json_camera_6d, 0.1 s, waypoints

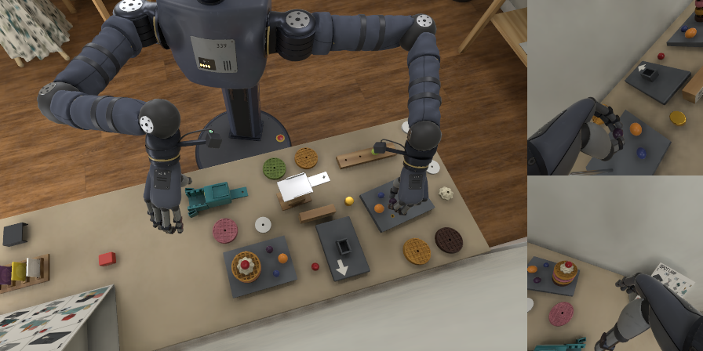R -187 67 702, 2 38 92, -13 92 -37, 96, tips 15 -12 123, 21 106 124, 4 106 125, -13 107 122, -28 104 102. L 376 74 879, 1 38 93, 1 -93 38, 13, tips 15 -32 124, 24 -59 125, 6 -61 125, -10 -43 56, -22 -42 51. Camera 932, -2 -38 -92
{"right": {"position": [-0.187, 0.067, 0.702], "rotation": [0.992, 0.112, -0.064, -0.127, 0.918, -0.375], "gripper": 0.096, "thumb": [0.015, -0.012, 0.123], "index": [0.021, 0.106, 0.124], "middle": [0.004, 0.106, 0.125], "ring": [-0.013, 0.107, 0.122], "little": [-0.028, 0.104, 0.102]}, "left": {"position": [0.376, 0.074, 0.879], "rotation": [-1.000, -0.006, 0.014, 0.011, -0.926, 0.377], "gripper": 0.013, "thumb": [0.015, -0.032, 0.124], "index": [0.024, -0.059, 0.125], "middle": [0.006, -0.061, 0.125], "ring": [-0.010, -0.043, 0.056], "little": [-0.022, -0.042, 0.051]}}

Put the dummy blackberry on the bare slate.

{"right": {"position": [-0.187, 0.066, 0.702], "rotation": [0.992, 0.111, -0.064, -0.127, 0.919, -0.374], "gripper": 0.096, "thumb": [0.015, -0.012, 0.123], "index": [0.021, 0.106, 0.124], "middle": [0.004, 0.106, 0.125], "ring": [-0.013, 0.107, 0.122], "little": [-0.028, 0.104, 0.102]}, "left": {"position": [0.387, 0.093, 0.881], "rotation": [-0.999, -0.024, 0.031, 0.034, -0.925, 0.379], "gripper": 0.000, "thumb": [0.016, -0.049, 0.118], "index": [0.023, -0.052, 0.123], "middle": [0.006, -0.051, 0.121], "ring": [-0.010, -0.042, 0.056], "little": [-0.021, -0.041, 0.052]}}
